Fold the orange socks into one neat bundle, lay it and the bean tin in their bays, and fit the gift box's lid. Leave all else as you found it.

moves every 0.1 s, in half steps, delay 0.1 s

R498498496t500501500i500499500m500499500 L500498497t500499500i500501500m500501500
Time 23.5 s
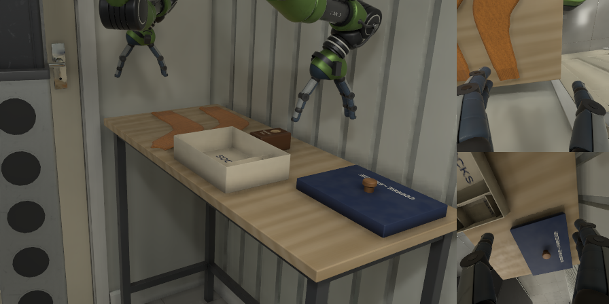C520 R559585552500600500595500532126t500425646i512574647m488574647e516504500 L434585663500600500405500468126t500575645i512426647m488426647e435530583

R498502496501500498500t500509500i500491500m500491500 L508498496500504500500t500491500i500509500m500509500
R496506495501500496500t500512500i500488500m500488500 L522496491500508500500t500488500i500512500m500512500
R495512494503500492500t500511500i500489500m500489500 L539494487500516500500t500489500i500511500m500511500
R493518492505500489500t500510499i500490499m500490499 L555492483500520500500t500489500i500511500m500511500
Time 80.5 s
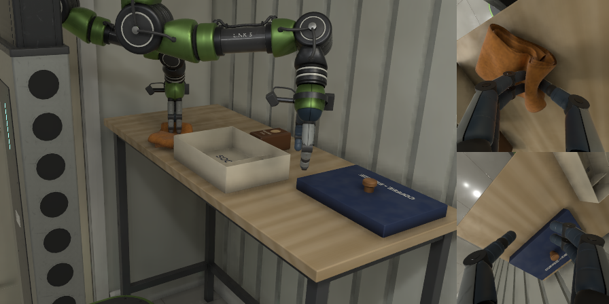C520 R540592501502598517510483598055t500464646i512535646m488536646e457534526 L464618621501599484492516598013t500514643i512484645m488484645e383532621

L499496493520500501500t500498500
L498496494520500501500t500497500i500503500m500503500
L498496494517500501500m500503499
L497496497513500502500t500496499i500503499m500504499
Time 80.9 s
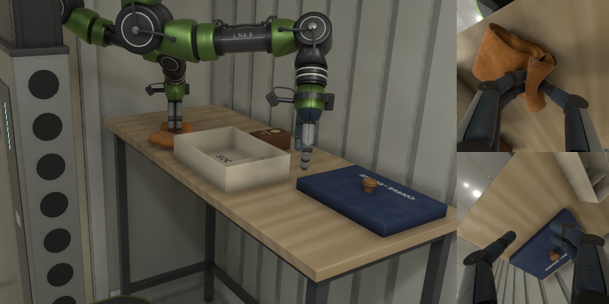C520 R540592501502598517510483598055t500464646i512535646m488536646e457534526 L464618621501600496492504600011t500514644i512485646m488486646e385533623

Li500504499
L498498501503500500500
Lt500496499
hold
Lm500504499
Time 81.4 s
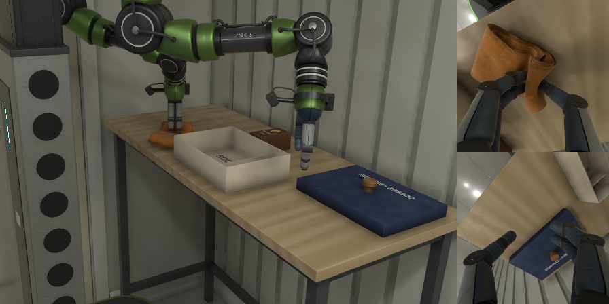C520 R540592501502598517510483598055t500464646i512535646m488536646e457534526 L464617620500600500492500600010t500513644i512486646m488486645e387533623

L499492496497500500500
L501480492494498500500i500504499
L501464489490498498500
L501454486487496498500t500495498
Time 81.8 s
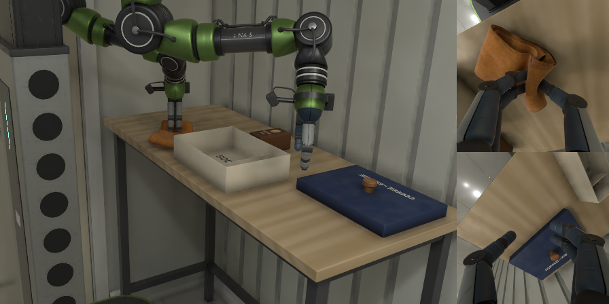C520 R540592501502598517510483598055t500464646i512535646m488536646e457534526 L464615620500600498491502600009t500513644i512487646m488487645e386533623

L501448483485496498500
L501444480482496497500
L503438479480494499500
L504430478476492497500
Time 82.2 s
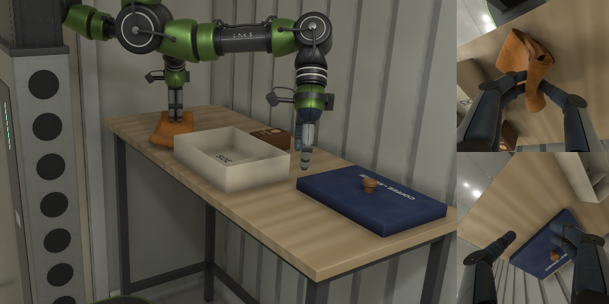C520 R540592501502598517510483598055t500464646i512535646m488536646e457534526 L465605616502599488489512599009t500513644i512487646m488487646e383532624

L506424476473490497500
L507422475472490495500t500496499
L512424474472490495500
L515430474472488495500
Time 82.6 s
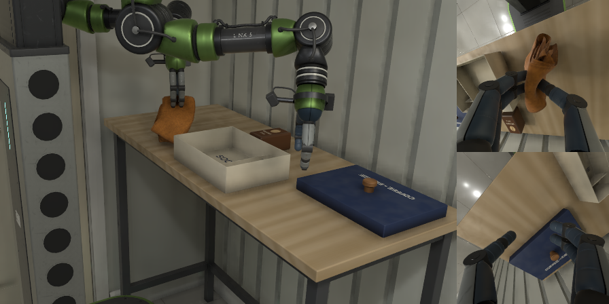C520 R540592501502598517510483598055t500464646i512535646m488536646e457534526 L466594612505597475484526595009t500513644i512486646m488487646e381532623

L522440470475486495500
L530452461476484494500
L537464452479482494500
L548472445481480493500m500505499
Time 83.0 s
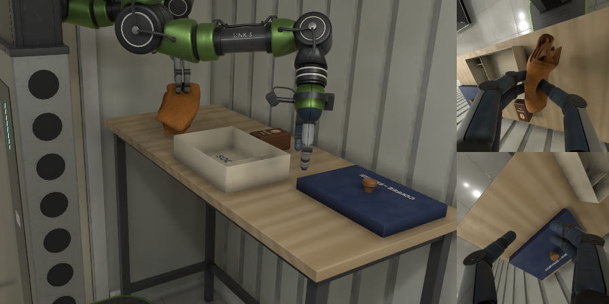C520 R540592501502598517510483598055t500464646i512535646m488536646e457534526 L471584605512591460476541588009t500512644i512486646m488487646e383532622

L555476441482478495500
L557480437483478493500
L557482434485478495500t500495499i500505499
L556482433486480496500
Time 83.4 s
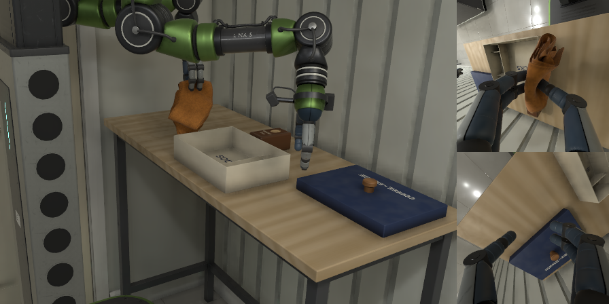C520 R540592501502598517510483598055t500464646i512535646m488536646e457534526 L481580595520586454467550580009t500512644i512486646m488487646e391533621

L554486431489480496500
L552494431494480500500t500495498i500506498m500506498
L550504430499480498500
L552514431501482502500
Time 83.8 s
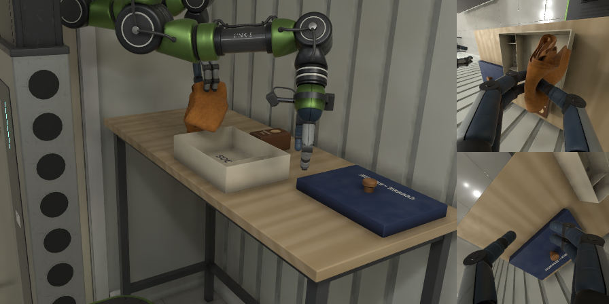C520 R540592501502598517510483598055t500464646i512535646m488536646e457534526 L490579583526584453459554574008t500512644i512486647m488487646e401534620

L552520431503482500500t500495498
L548522434501482502500
L542520439501484502500
L535516449501486502500
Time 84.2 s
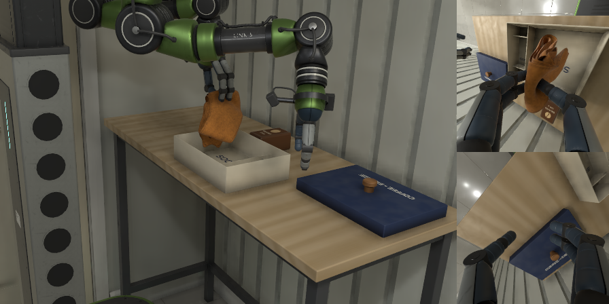C520 R540592501502598517510483598055t500464646i512535646m488536646e457534526 L498582573530585457452552570008t500512644i512486647m488487646e409534616

L525510462501490502500
hold
L503500492
hold
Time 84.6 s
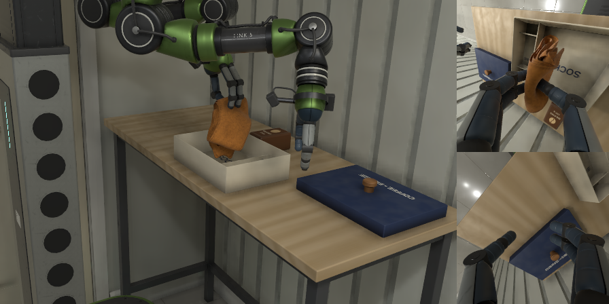C520 R540592501502598517510482598055t500464646i512535646m488536646e457534526 L503584567531586460447551568008t500512644i512486647m488487646e416533613

hold
hold
hold
hold
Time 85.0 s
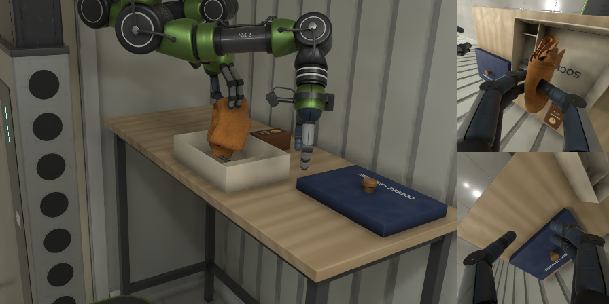C520 R540592501502598517510482598055t500464646i512535646m488536646e457534526 L503584566532586459447551568008t500512644i512486647m488487646e416533613

hold
hold
hold
hold
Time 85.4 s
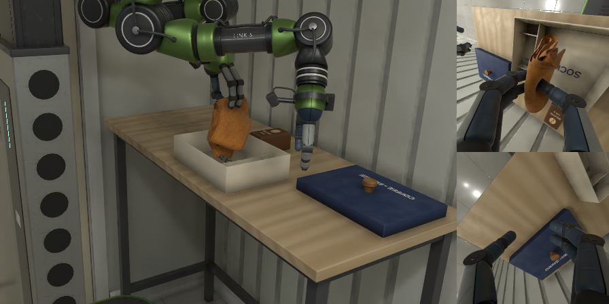C520 R540592501502598517510482598055t500464646i512535646m488536646e457534526 L503584566532586459447551568008t500512644i512486647m488487646e416533613

hold
hold
hold
hold
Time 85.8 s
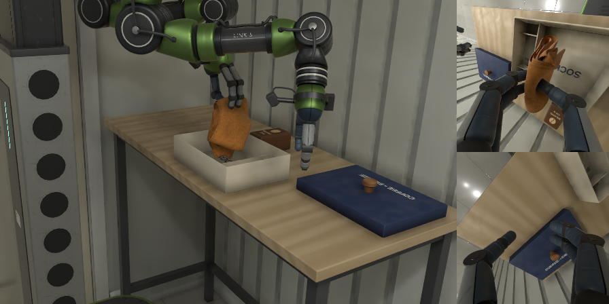C520 R540592501502598517510482598055t500464646i512535646m488536646e457534526 L503584566532586459447551568008t500512644i512486647m488487646e416533613

hold
hold
hold
hold
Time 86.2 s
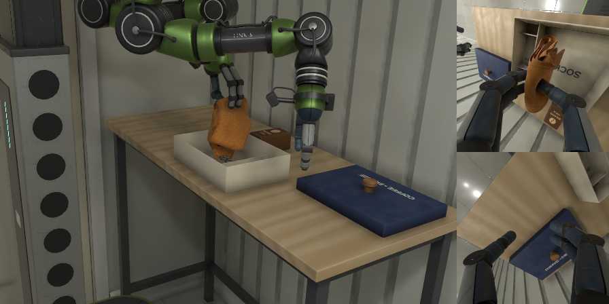C520 R540592501502598517510482598055t500464646i512535646m488536646e457534526 L503584566532586459447551568008t500512644i512486647m488487646e416533613

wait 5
L502504496503498500500
L506510489507498505500
L512518484509496508500
L514522480512496511500
L515526481514496509500
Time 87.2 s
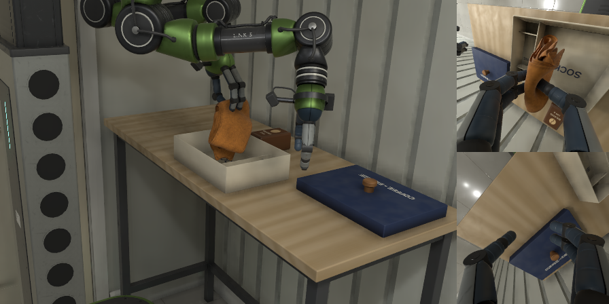C520 R540592501502598517510483598055t500464646i512535646m488536646e457534526 L504586565530588463445547569008t500512644i512487647m488487646e421531610

L512526484515496511500
L505530496515498511500
L497534508513498512500
L486538520513500512500
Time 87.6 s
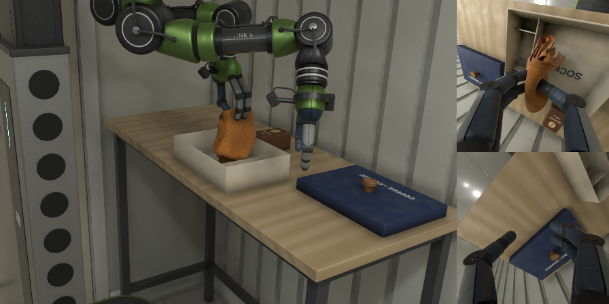C520 R540592501502598517510482598055t500464646i512535646m488536646e457534526 L507591563525592470441539571008t500512644i512487647m488487646e426530606

L484540527512500511500
L480538528514500509500
L481536527514500509500
L480532526514500509500
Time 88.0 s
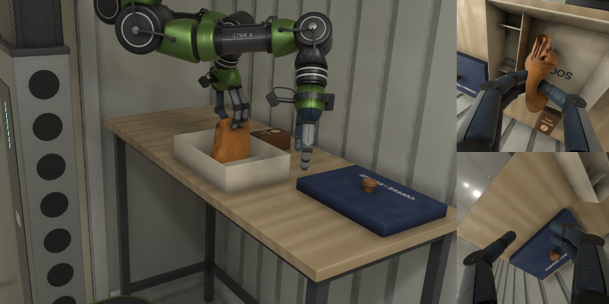C520 R540592501502598517510483598055t500464646i512535646m488536646e457534526 L505597566519596477439530573008t500512644i512487646m488487646e429529605

L481532524512500511500
L483532523512500511500
L484532522512500511500
L486534520515500511500
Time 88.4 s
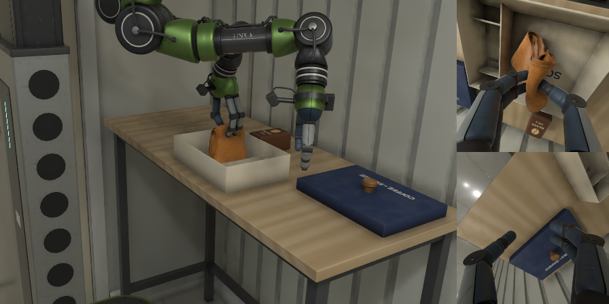C520 R540592501502598517510482598055t500464646i512535646m488536646e457534526 L501604571512598486437519576008t500512644i512487646m488487646e431528604

L486534520515500511500
L487536519515500511500
L487538519513500512500
L489534518513500512500
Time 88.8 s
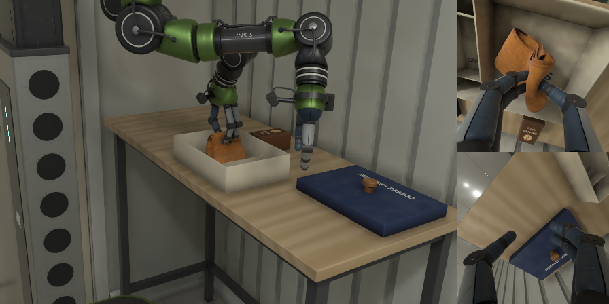C520 R540592501502598517510483598055t500464646i512535646m488536646e457534526 L500609574507600493437510577008t500513644i512487646m488487646e434527603

L489528515512500511500
L492516509
L494508505
hold
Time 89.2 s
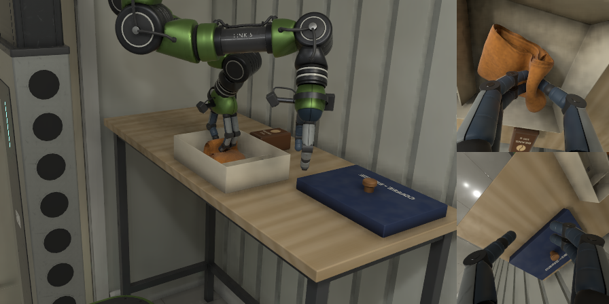C520 R540592501502598517510482598055t500464646i512535646m488536646e457534526 L498615577500600500436500577008t500513645i512487646m488487646e439524600

hold
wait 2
L496498501
L494496502t500501500i500499500m500499500
L493492504t500513501i500487501m500487501
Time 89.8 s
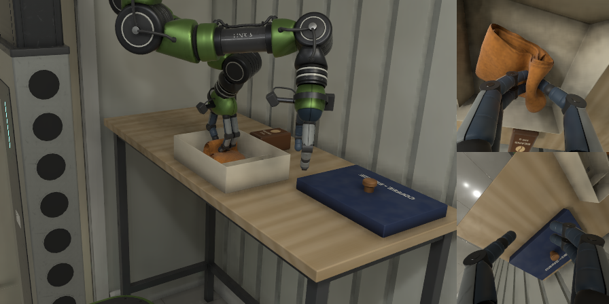C520 R540592501502598517510482598055t500464646i512535646m488536646e457534526 L498615577500600500436500577008t500513645i512487646m488487646e439524600

L493490504500502500500t500521501i500480501m500480501
L494488505t500521500i500481500m500481500
L494490505t500512500
L494494505500502500500
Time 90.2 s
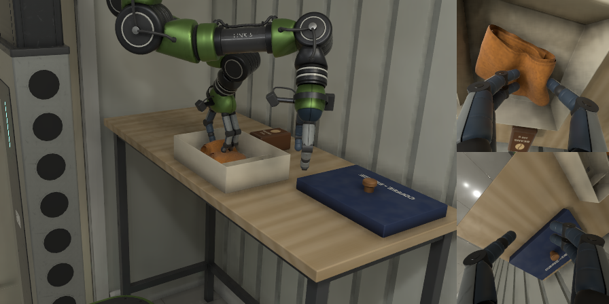C520 R540592501502598517510482598055t500464646i512535646m488536646e457534526 L497613578500600500437500578050t500535645i512468647m488468647e437525601

L494496502i500498500
hold
hold
hold
hold
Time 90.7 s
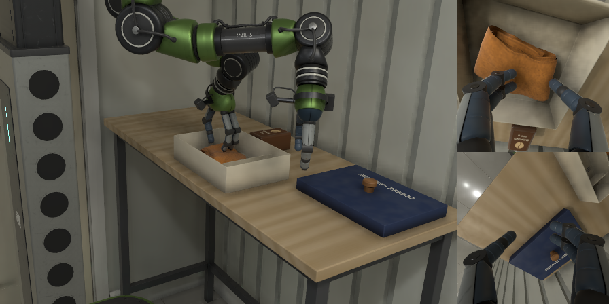C520 R540592501502598517510482598055t500464646i512535646m488536646e457534526 L497613578500600500438500578052t500535646i512466647m488466647e436525601

L503486503496506495500
L507470505492514494500
L508452506486522491500
L508444506484526490500
L505444506484526488500
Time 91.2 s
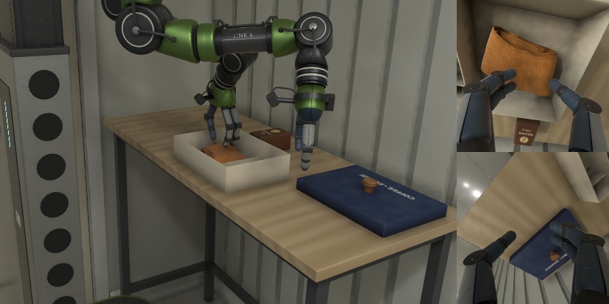C520 R540592501502598517510482598055t500464646i512535646m488536646e457534526 L498609579503600496443505582052t500535646i512466647m488466647e433527603

L505450506486522491500
L504468505491514492500
L501484502
L500496500499502498500
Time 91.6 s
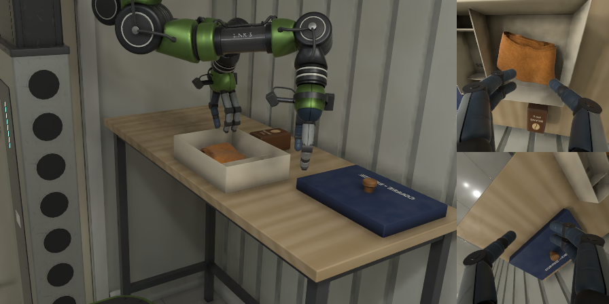C520 R540592501502598517510482598055t500464646i512535646m488536646e457534526 L500600579507599486455515588052t500535646i512466647m488466647e426530608

hold
hold
hold
L501496504500506500500t500508500i500492500m500492500
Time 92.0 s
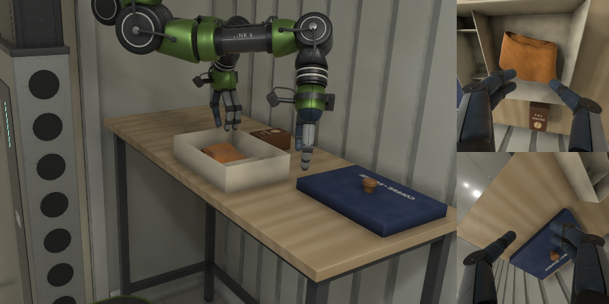C520 R540592501502598517510482598055t500464646i512535646m488536646e457534526 L500600579507599486455516588052t500535646i512466647m488466647e426530608

L507492508500514500500t500517500i500483500m500483500
L515490511502522499500t500524500i500476500m500476500
L520488514503528500500t500526500i500474500m500473500
L523488517503532500500t500520501i500480500m500476500
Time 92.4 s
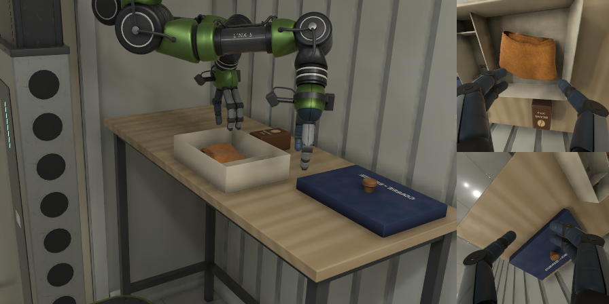C520 R540592501502598517510482598055t500464646i512535646m488536646e457534526 L501599580506599486463515592090t500554646i512447647m488447647e427530608

L526486520503534500500t500515499i500485499m500485499
L528486520503538500500
L528486520503540500500
L527488522503542500500
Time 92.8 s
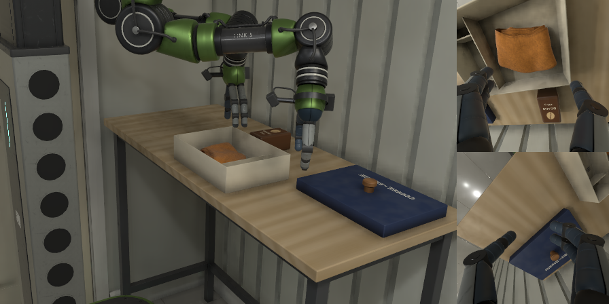C520 R540592501502598517510482598055t500464646i512535646m488536646e457534526 L506597583503599487482514597126t500572646i512429647m488428647e429529607

L528488523504542499500
L529486525503542497500
L532484525503542497500
L532486525502542499500
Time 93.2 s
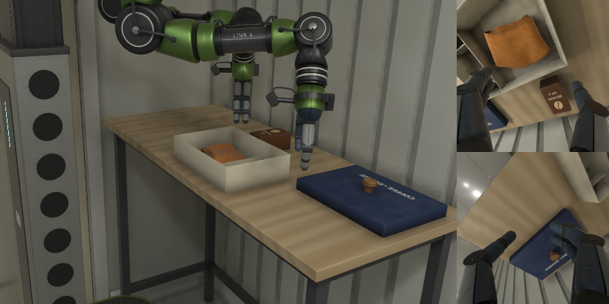C520 R540592501502598517510482598055t500464646i512535646m488536646e457534526 L512595588499599488510512599126t500573645i512428647m488428646e431528608

L531490523504540499500
L528498523504540499500
L525502523506538498500
L527504525505540496500
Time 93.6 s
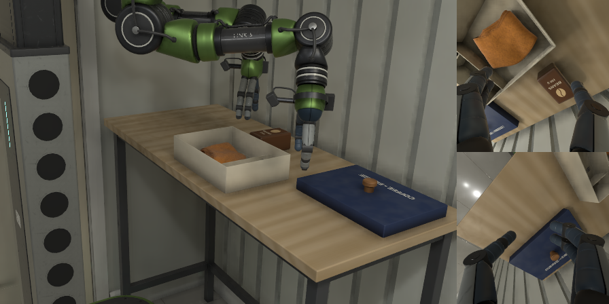C520 R540592501502598517510482598055t500464646i512535646m488536646e457534526 L517594591497599490530510595126t500573645i512428647m488428646e432528608

L529504525505540496500
L529506525506540495500
L531508523506540495500
L531510523506540495500
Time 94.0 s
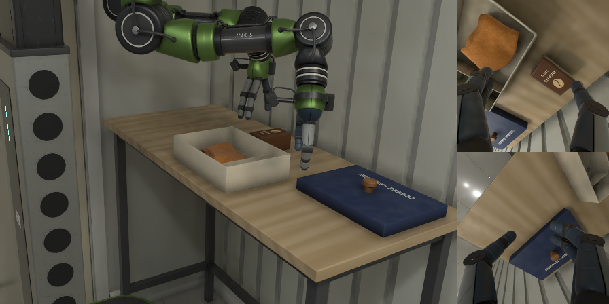C520 R540592501502598517510482598055t500464646i512535646m488536646e457534526 L522595595497600494552507585126t500573645i512428647m488428646e433528609

L531508523506538495500
L527508522506538495500
L524508519503536495500
L523510517503534495500
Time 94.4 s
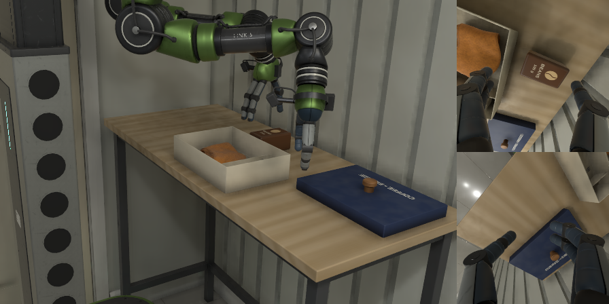C520 R540592501502598517510482598055t500464646i512535646m488536646e457534526 L528597599498600498570503571126t500573645i512428647m488428646e434528610

L522512516502532496500
L516522512503528497500
L514530509500524497500
L508538509502518499500
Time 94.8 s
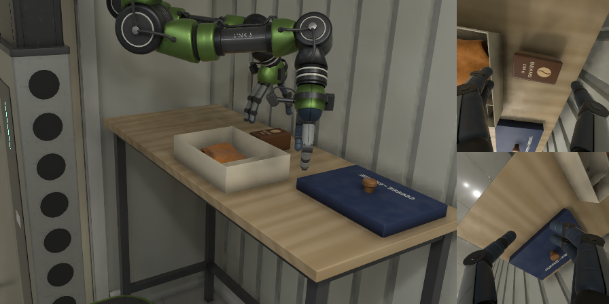C520 R540592501502598517510482598055t500464646i512535646m488536646e456534526 L532600602500600500582501557126t500573645i512428647m488428646e435527611

L504534507499514498500
L500524506
L497512503499506498500
hold
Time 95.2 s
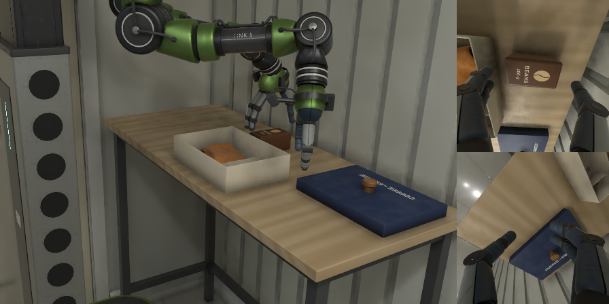C520 R540592501502598517510482598055t500464646i512535646m488536646e457534526 L533605603500600499586500551126t500573645i512428647m488428646e436527612

hold
hold
L497506500
L499516498
L499526498
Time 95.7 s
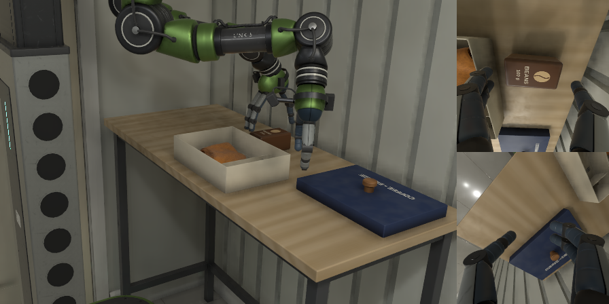C520 R540592501502598517510482598055t500464646i512535646m488536646e456534526 L533606603500600499587500550126t500573645i512428647m488428646e436527612

L497530500
L497530500
L497526500500498500500
L497518500
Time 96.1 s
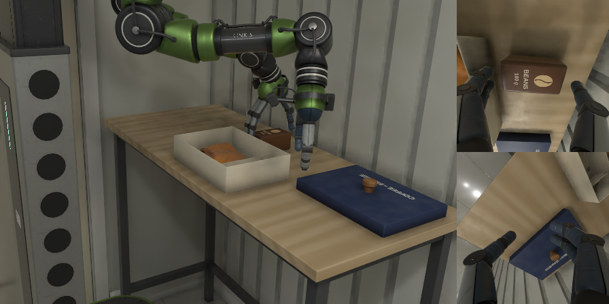C520 R540592501502598517510482598055t500464646i512535646m488536646e457534526 L533611602500600499587500550126t500573645i512428647m488428646e438526611

L497508500
hold
hold
L497498500
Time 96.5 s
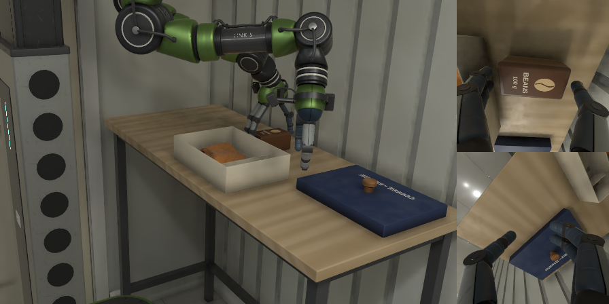C520 R540592501502598517510482598055t500464646i512535646m488536646e456534526 L533613602500600499586500551126t500573645i512428647m488428646e439526611

hold
Lt500491500i500508500m500509500
Lt500487500i500512500m500513500
Lt500488500i500511500m500512500
Lt500489500i500511500m500511500
Lt500497501i500501501m500502501
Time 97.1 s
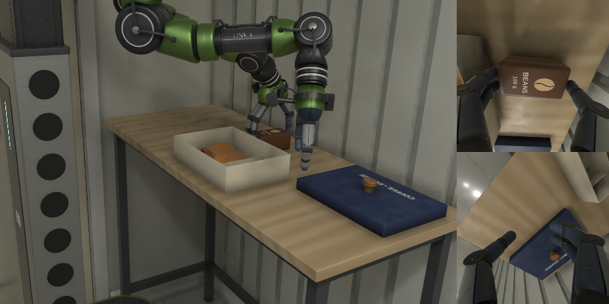C520 R540592501502598517510482598055t500464646i512535646m488536646e456534526 L533613602500600499586500551105t500561646i512439647m488439647e439526611

Lt500489502i500506502m500508502
Lt500481502i500513502m500514502
Lt500479502i500516502m500517502
Lt500478501i500517501m500519501
Li500518501
hold
Li500517501
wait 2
R495498486500498500500 L497486500
R492498470503496500500 L499472498
R488498450503494500500 L497456500
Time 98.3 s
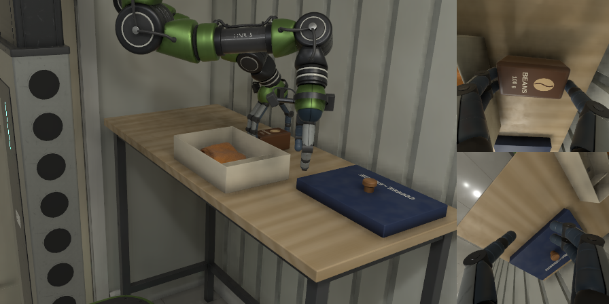C520 R540592500501598518510482598055t500464646i512535646m488536646e457534526 L533612602500600499586500551102t500559646i512440647m488440647e439526611

R487500440504492499500 L494446500
R485500434504492499500 L494442500
R488502431504492499500 L497442497
R489502430503492500500 L495450491
